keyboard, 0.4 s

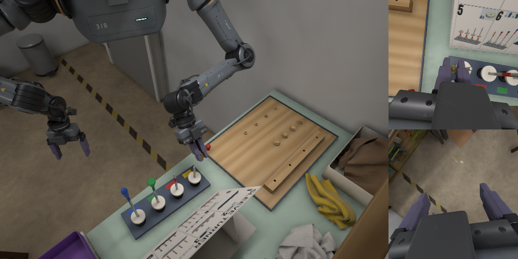R -474 764 521, 3 97 -25, -99 0 -12, 94. L 9 723 476, 38 79 -49, -79 0 -61, 14. Base. Camera 1632, -2 77 64, 100 2 0

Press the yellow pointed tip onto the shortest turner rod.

L> a24 r9 s26 x14
